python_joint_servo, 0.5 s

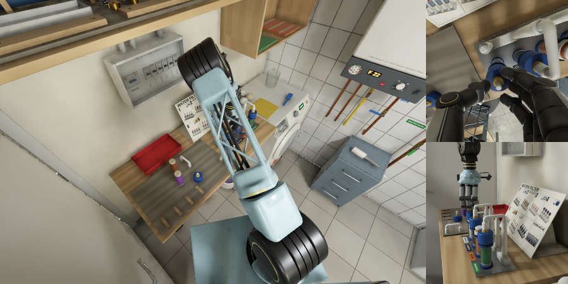R joints -19 58 -35 94 44 43 42, 774 -56 188, 0 -1 -100, 20 -98 1, 32, tips 0 -24 176, 30 15 177, 0 32 179, -30 17 178. Torso joints 780. Camera 14 189 1045, 61 -12 -78, -19 -98 0
arm.servo_j([-0.340, 1.006, -0.607, 1.633, 0.761, 0.758, 0.741])
arm.gripper.move(0.032)
arm.move_thumb(0.000, -0.024, 0.176)
arm.move_index(0.030, 0.015, 0.177)
arm.move_middle(0.000, 0.032, 0.179)
arm.move_ring(-0.030, 0.017, 0.178)
torso.move(0.780)

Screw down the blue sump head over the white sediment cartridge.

arm.servo_j([-0.183, 0.934, -0.375, 1.642, 0.490, 0.661, -0.084])
arm.gripper.move(0.028)
arm.move_thumb(0.000, -0.025, 0.176)
arm.move_index(0.030, 0.021, 0.178)
arm.move_middle(0.000, 0.027, 0.178)
arm.move_ring(-0.030, 0.021, 0.178)
